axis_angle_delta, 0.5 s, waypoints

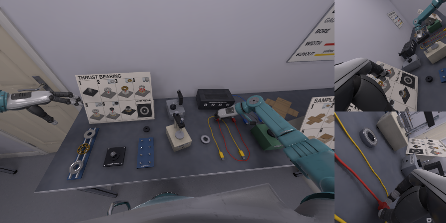R 501 -403 30, 34 -2 -94, 16 99 4, 3, tips 16 32 124, 16 57 125, 6 45 63. L 460 330 271, 16 -30 -94, -44 83 -34, 96, tips 15 12 123, 21 -106 124, 4 -106 125. Base. Camera 117 -12 601, 65 -10 -75, -16 -99 0

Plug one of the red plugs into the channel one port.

right position: 3.0 4.0 1.2; gripper: 0.0; thumb: 0.5 3.1 -1.3; index: 0.6 -2.7 -1.4; middle: 0.0 0.0 0.0
left position: 0.1 0.0 0.0; rotation: 0.06 0.74 0.67 0.2
base: 0.0 -0.1 0.0
